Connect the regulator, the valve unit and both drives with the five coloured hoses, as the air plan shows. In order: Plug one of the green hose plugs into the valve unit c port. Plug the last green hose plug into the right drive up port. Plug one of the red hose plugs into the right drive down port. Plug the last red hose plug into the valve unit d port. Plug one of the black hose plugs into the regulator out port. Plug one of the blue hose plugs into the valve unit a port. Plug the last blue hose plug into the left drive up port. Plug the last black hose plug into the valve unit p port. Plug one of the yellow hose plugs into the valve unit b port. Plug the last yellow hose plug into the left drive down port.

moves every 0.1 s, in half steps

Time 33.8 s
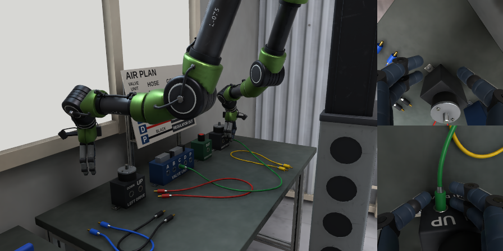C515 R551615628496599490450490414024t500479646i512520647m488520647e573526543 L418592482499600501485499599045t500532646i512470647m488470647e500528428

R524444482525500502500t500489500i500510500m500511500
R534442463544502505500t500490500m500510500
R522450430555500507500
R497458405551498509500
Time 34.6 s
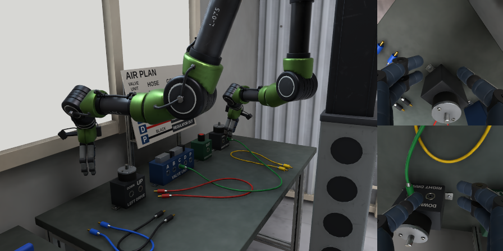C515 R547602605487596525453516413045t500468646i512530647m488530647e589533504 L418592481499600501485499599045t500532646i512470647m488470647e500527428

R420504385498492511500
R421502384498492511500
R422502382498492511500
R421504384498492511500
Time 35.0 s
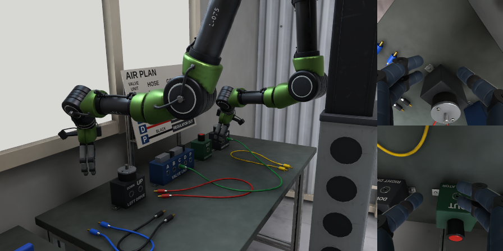C515 R533603585481595523455513411045t500468646i512530647m488530647e597532499 L418592481499600501485499599045t500532646i512470647m488470647e500528428

R421506384496490509500
R420508385495490508500
R420510385493490507500
R420512385493492507500
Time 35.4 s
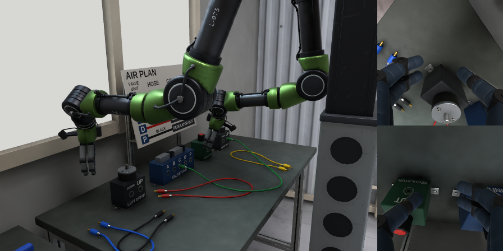C515 R519604565476595521460510409045t500468646i512530647m488530647e602532502 L418592481499600501485499599045t500532646i512470647m488470647e500528428

R420514385492492505500
R420516385491492503500
R420518385487490501500
R421520386487490501500
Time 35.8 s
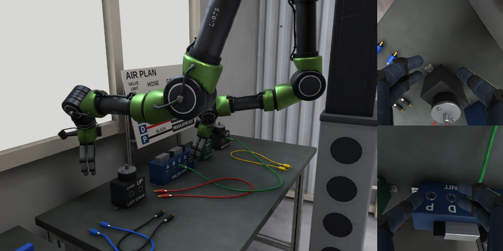C515 R507606548473595517463506407045t500468646i512530647m488530647e597533507 L418592481499600501485499599045t500532646i512470647m488470647e500528428

R420520385487490501500
R420520385487492501500
R420520385487492501500
R421518386487492501500
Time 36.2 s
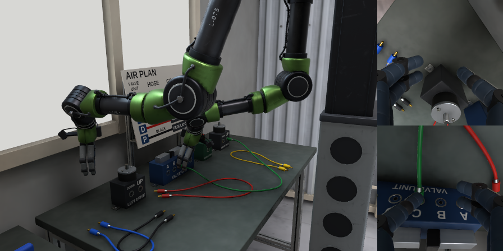C515 R492610526472596508468499405045t500468646i512530647m488530647e585533509 L418592481499600501485499599045t500532646i512470647m488470647e500528428

R426516394487490501500
R434514404487492501500
R447512425490494501500
R462508444493496500500
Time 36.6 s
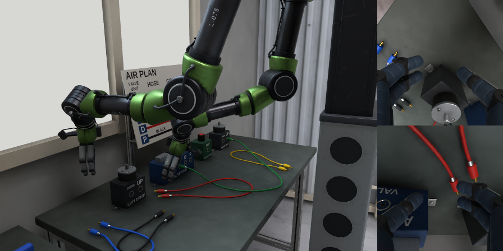C515 R480613508471596501473493404045t500468646i512530647m488530647e572532506 L418592481499600501485499599045t500532646i512470647m488470647e500528428

R480504468
R493502486497498501500
hold
hold
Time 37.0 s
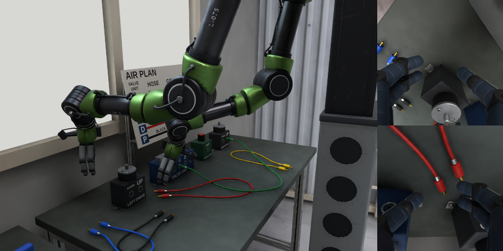C515 R477614504471596499474491404045t500468646i512530647m488530647e569532505 L418592481499600501485499599045t500532646i512470647m488470647e500528428

hold
hold
hold
R504500501
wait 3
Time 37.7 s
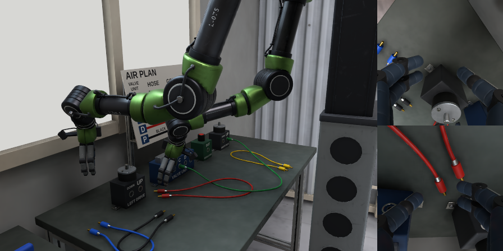C515 R477614504471596499474491404045t500468646i512530647m488530647e569532505 L418592481499600501485499599045t500532646i512470647m488470647e500528428

R497504501500500493500t500504500i500495500m500496500
R493510500502500487500t500512500i500489500m500489500
R488514500501500479500t500507498i500494498m500495499
R487516498501500477500t500502500i500497500m500498500
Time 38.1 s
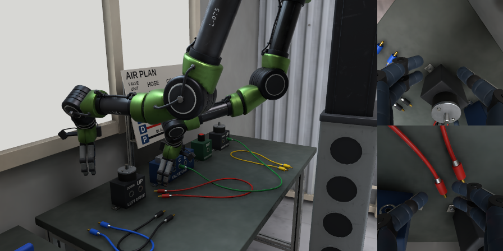C515 R476615504477597499474493404030t500476645i512523647m488523646e564530504 L418592481499600501485499599045t500532646i512470647m488470647e500528428

R488516497501500477500t500502500i500498500m500499500
R489516498500500478500t500511497i500491498m500491498
R491518499501500479500t500502500i500497500m500497500
R493520500500500481500t500503499i500497499m500497499
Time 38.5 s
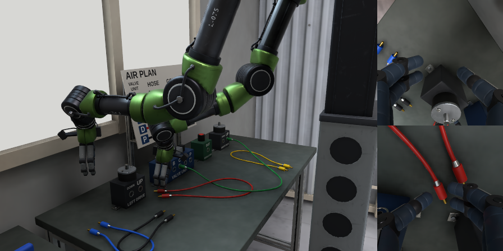C515 R474619504491600500473497404019t500482644i512517645m488519645e552526502 L418592481499600501485499599045t500532646i512470647m488470647e500528428

R496522499500500486500t500510497i500492498m500492498
R498522499499500490500t500501500i500499500m500499500
R500522500500500493500t500507498i500494499m500494499
R502520501502500494500t500493503i500505502m500504502
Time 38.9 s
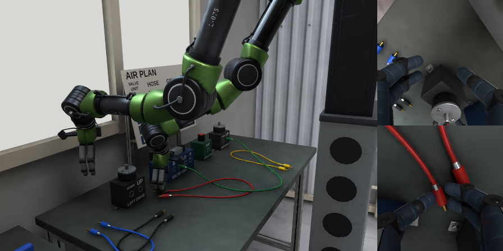C515 R473623504498600500473499404012t500486643i512514645m488516645e542522501 L418592481499600501485499599045t500532646i512470647m488470647e500528428

hold
R504506501t500492503
Rt500497501
R504502501t500502501i500497501m500497501
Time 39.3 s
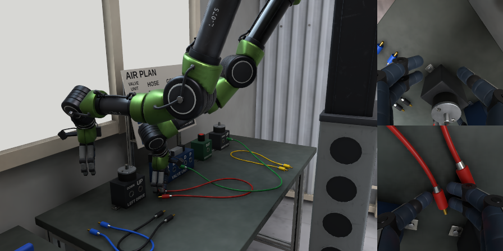C515 R473625504500600500473500404020t500481645i512517646m488518646e538520500 L418592481499600501485499599045t500532646i512470647m488470647e500528428

Rt500504500i500496500m500496500
Ri500495500m500495500
Rt500505500i500495500m500495500
Rt500505500i500495500m500495500
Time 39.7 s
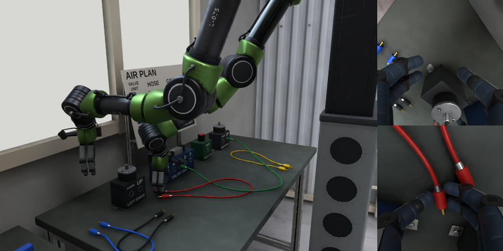C515 R473625504500600501473501404013t500484645i512513647m488515647e538520500 L418592481499600501485499599045t500532646i512470647m488470647e500528428

Rt500499500i500495500m500501500
Rt500505498i500497498m500496498
Rt500514494i500490496m500489496
Rt500523489i500484493m500482493
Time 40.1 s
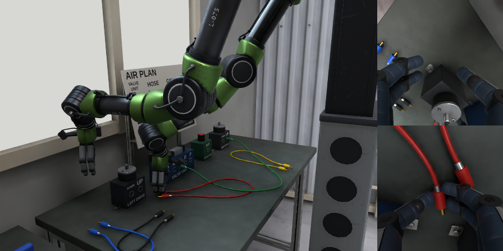C515 R473625504500600501473501404010t500485645i512511646m488513646e538520500 L418592481499600501485499599045t500532646i512470647m488470647e500528428

Rt500525487i500482491m500481491
Rt500523488m500481492
hold
hold
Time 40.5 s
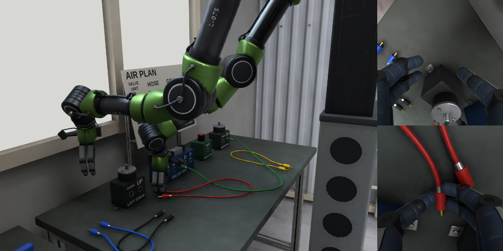C515 R473625504500600500473500404007t500487644i512510646m488512646e538520500 L418592481499600501485499599045t500532646i512470647m488470647e500528428

R504492501498500513500
R506482502498500525500
R509470501499500538500t500520490i500484493m500483493
R514462504499500542500t500521489i500483492m500482492
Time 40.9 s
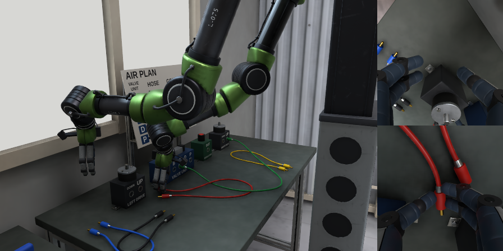C515 R473622504485599500473496404007t500487644i512510646m488512646e550526502 L418592481499600501485499599045t500532646i512470647m488470647e500528428

R530460517500502543500t500522488
R549458534503504540500i500482491
R575464556505506525500
R596472572508508510500
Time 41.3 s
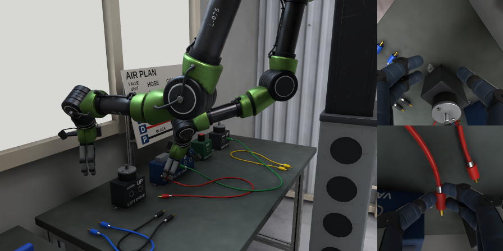C515 R482615510466594501472491404007t500488644i512510646m488513646e573532507 L418592481499600501485499599045t500532646i512470647m488470647e500528428

R607478584507510500500
R612482588509510497500
R614482589510510495500
R612482588510510495500
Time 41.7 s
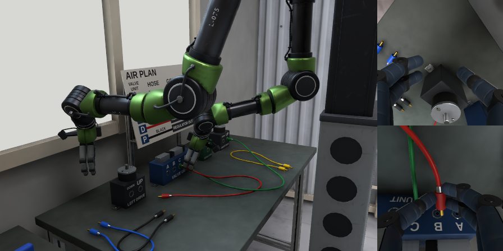C515 R501612526468595508467497406007t500488644i512510646m488513646e593533510 L418592481499600501485499599045t500532646i512470647m488470647e500528428

R612482588509510494500
R610482588509510494500
R606486593508512495500
R601488597506512494500
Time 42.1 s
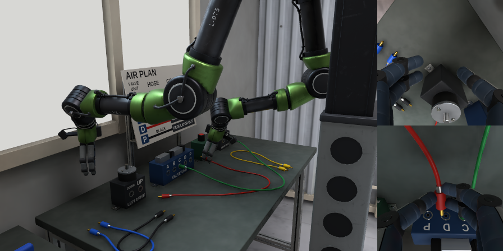C515 R519609543472595514461502408007t500488644i512510646m488513646e608531506 L418592481499600501485499599045t500532646i512470647m488470647e500528428

R594492604504510493500
R588494610503510492500
R582500616501510491500
R576504621499510490500
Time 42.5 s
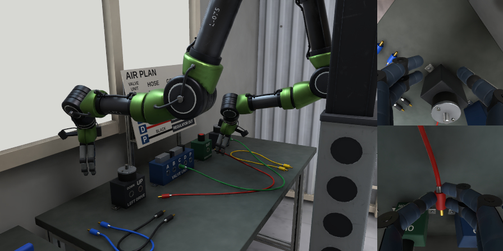C515 R532608559476596515456503410007t500488644i512510646m488513646e610529496 L418592481499600501485499599045t500532646i512470647m488470647e500528428

R570506627498510489500
R566508629496510488500
R565508631496510488500
R563508630495510490500
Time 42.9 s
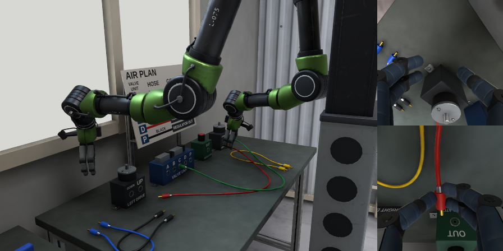C515 R545610584484598513451504413007t500488644i512510646m488513646e598531495 L418592481499600501485499599045t500532646i512470647m488470647e500528428

R563508630495510490500
R561508630493510488500
R544514622487508487500
R522518612479506489500
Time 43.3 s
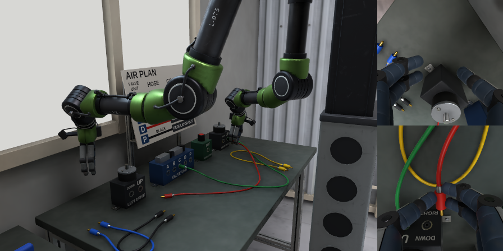C515 R555612606491599507447501415007t500488644i512510646m488513646e586533509 L418592481499600501485499599045t500532646i512470647m488470647e500528428

R495520585471502490500
R477516557471500493500
R477510528479500496500
hold
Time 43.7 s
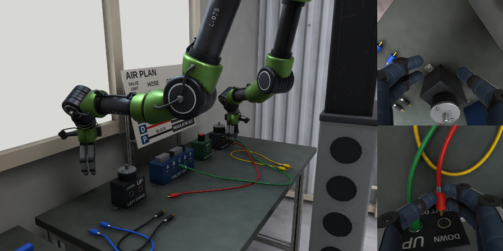C515 R552616616495600492446491416007t500488644i512510646m488513646e578531529 L418592482499600501485499599045t500532646i512470647m488470647e500528428

Rt500520491i500484493m500483493
Rt500515494i500488495m500487495
hold
hold
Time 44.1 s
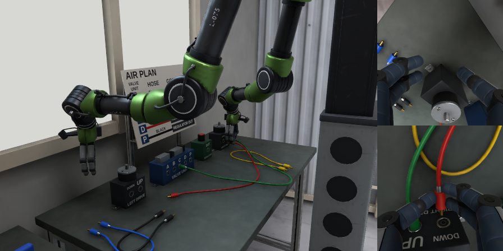C515 R551616615495600491446490417007t500487644i512510646m488513646e577530530 L418592481499600501485499599045t500532646i512470647m488470647e500528428

Rt500516493
R498498499
hold
hold
hold
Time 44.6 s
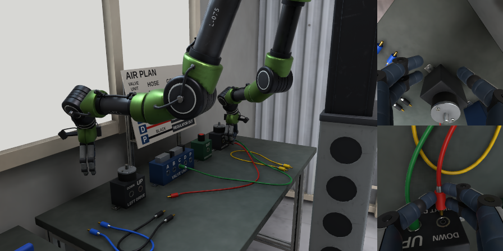C515 R551616615495600491446490417007t500487644i512511646m488513646e577530530 L418592482499600501485499599045t500532646i512470647m488470647e500528428

R494496501500498500500
R490496505498496499500
R486496507
R486498507
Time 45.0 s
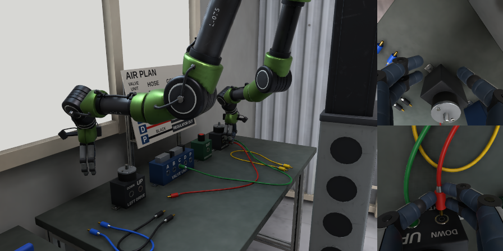C515 R550615616496599491447490416007t500487644i512511646m488513646e576530532 L418592481499600501485499599045t500532646i512470647m488470647e500528428

R488498507
R490498505
R491496506
R490498505
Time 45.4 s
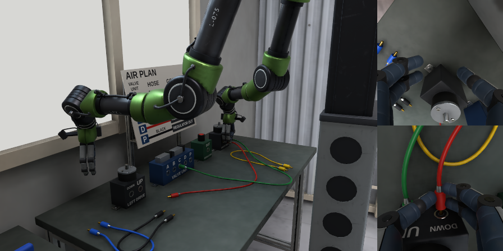C515 R548615617496599490447490416007t500487644i512511646m488513646e575529534 L418592482499600501485499599045t500532646i512470647m488470647e500528428

R490498505t500517492i500486494m500486494
R488498507t500519491i500484493m500484493
Rt500521489i500482492m500482492
R491496506t500522488i500481491
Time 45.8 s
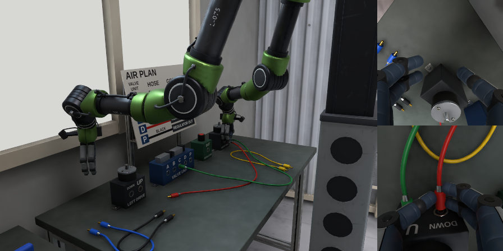C515 R546615618496599490447490416007t500487644i512511646m488512646e574529535 L418592481499600501485499599045t500532646i512470647m488470647e500528428

hold
hold
hold
R488496507
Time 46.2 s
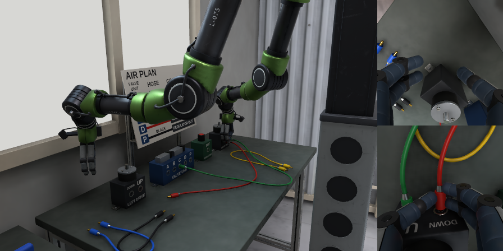C515 R546615618496599490447490416007t500488644i512511646m488512646e574529535 L418592482499600501485499599045t500532646i512470647m488470647e500528428

R481496511
R475494517
R470494521
R468494524
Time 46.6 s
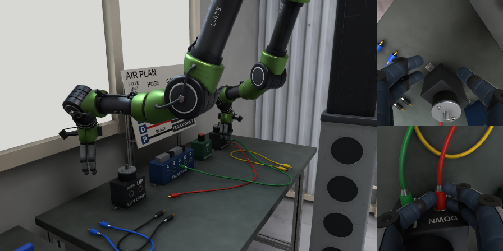C515 R545615619497599490447490416007t500488644i512511646m488512646e572528538 L419592481499600501485499599045t500532646i512470647m488470647e500527428

R470494521
hold
hold
R481494514
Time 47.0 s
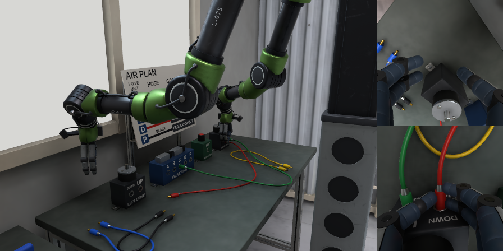C515 R545615619498599489448489415007t500488644i512511646m488512646e572527539 L419592481499600501485499599045t500532646i512470647m488470647e500527428

R490496508
R496496502
R501498498
R502498497
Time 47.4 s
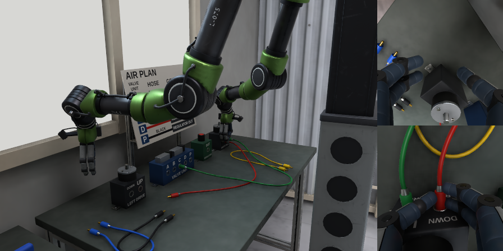C515 R545615619497599490448490415007t500488644i512511646m488512646e573528537 L418592481499600501485499599045t500532646i512470647m488470647e499527428

R503498495
R503500495
hold
hold
R502498497t500521489i500482491
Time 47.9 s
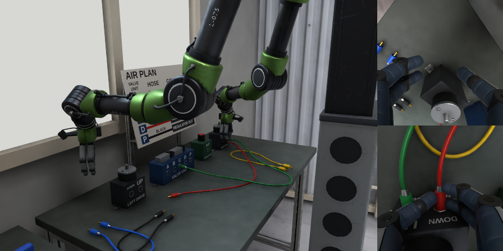C515 R545615619496599491448490415007t500488644i512511646m488512646e573529536 L418592481499600501485499599045t500532646i512470647m488470647e500528428

R499498497t500515493i500488494m500488494
Rt500502499i500500498m500499498
Rt500492501i500508500m500507500
Rt500491502i500509501m500508501
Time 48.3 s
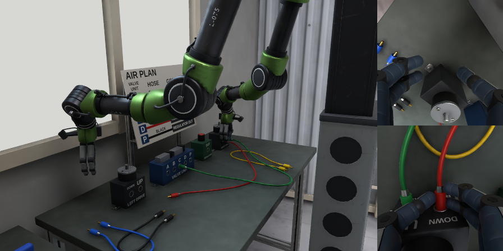C515 R545615619496599490447490416014t500484644i512514646m488516646e573529536 L418592482499600501485499599045t500532646i512470647m488470647e500528428

Rt500491502i500510501m500508501
Rt500496501i500505501m500504501
R503494499t500499500i500501500m500501500
R506478499502500501500t500501500m500499500
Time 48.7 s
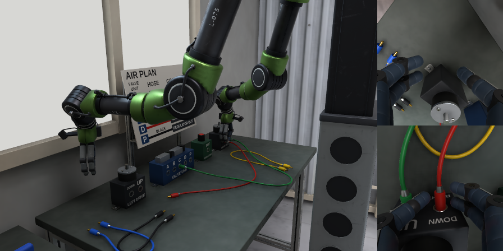C515 R545615619496599491447490416026t500478646i512521647m488521647e573529536 L418592482499600501485499599045t500532646i512470647m488470647e500528428

R512460496506500502500t500496500i500504500m500504500
R524446482524500504500t500490500i500510500m500510500
R534442463543500507500
R523450429552494508500
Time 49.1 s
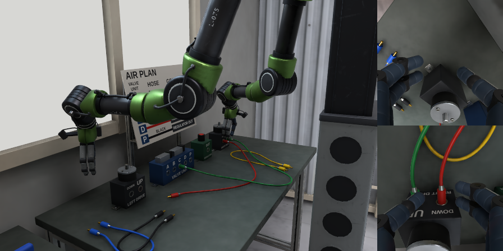C515 R549607616493600506447502415042t500470646i512529647m488529647e579532524 L418592482499600501485499599045t500532646i512470647m488470647e500528428

R501460400548486510500
R469476382532476509500
R449490376516472508500
R435500376506468506500
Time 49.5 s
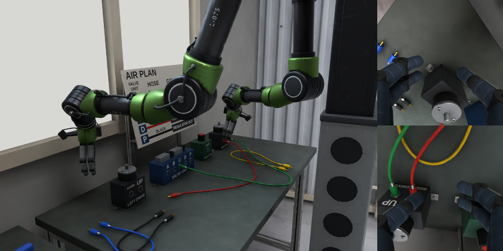C515 R544602596486596523459516410045t500468646i512531647m488531647e592533501 L418592481499600501485499599045t500532646i512470647m488470647e500528428

R432504377503468507500
R432504377501468506500
R432504377501468506500
R433504375501468506500
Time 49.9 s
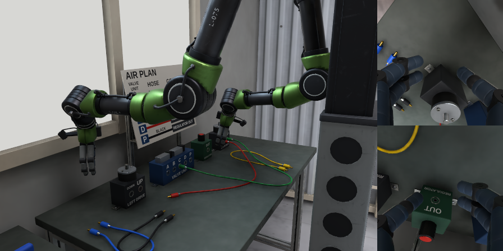C515 R532603575480596521476516404045t500468646i512531647m488531647e603530494 L418592481499600501485499599045t500532646i512470647m488470647e500528428

R432506377501468506500
R433508375499468504500
R432510377499468502500
R432514377499468502500
